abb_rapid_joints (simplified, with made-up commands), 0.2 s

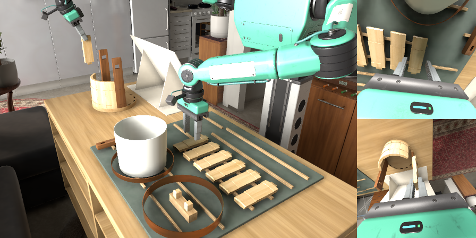R joints 108 44 -130 45 -62 105 5, 643 -566 293, -41 3 -91, -18 -98 5, 10. L joints 78 22 -100 90 -102 76 -118, 584 52 65, 0 0 -100, -15 -99 0, 51. Torso joints 773. Base. Camera 1166 650 541, -59 -67 -45, -75 66 0
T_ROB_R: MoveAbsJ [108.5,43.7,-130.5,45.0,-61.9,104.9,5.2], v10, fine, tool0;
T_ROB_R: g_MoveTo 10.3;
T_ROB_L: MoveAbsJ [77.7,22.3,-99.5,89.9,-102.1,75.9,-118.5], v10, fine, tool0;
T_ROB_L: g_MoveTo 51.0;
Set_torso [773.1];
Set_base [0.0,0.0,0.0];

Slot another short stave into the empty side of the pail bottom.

T_ROB_R: MoveAbsJ [105.3,47.4,-128.0,50.8,-68.9,99.6,-5.0], v300, fine, tool0;
T_ROB_R: g_MoveTo 0.3;
T_ROB_L: MoveAbsJ [77.5,22.3,-99.6,89.7,-102.2,75.7,-118.6], v10, fine, tool0;
Set_torso [775.0];
